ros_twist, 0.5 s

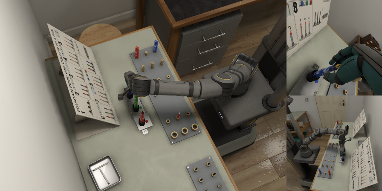R 562 -93 963, 0 0 -100, -9 -100 0, 21, tips 13 23 104, 18 56 105, 4 56 106. Base. Camera 776 476 2148, -19 -39 -90, -92 38 3

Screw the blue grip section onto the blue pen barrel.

twist: {linear: {x: -0.001, y: -0.001, z: 0.003}, angular: {x: 0.01, y: 0.01, z: 1.55}}
gripper: {position: 0.021}
thumb: {thumb_x: 0.000, thumb_y: 0.000, thumb_z: 0.000}
index: {index_x: 0.000, index_y: 0.000, index_z: 0.000}
middle: {middle_x: 0.000, middle_y: 0.000, middle_z: 0.000}
cmd_vel: {linear: {x: 0.000, y: 0.000}, angular: {z: 0.000}}
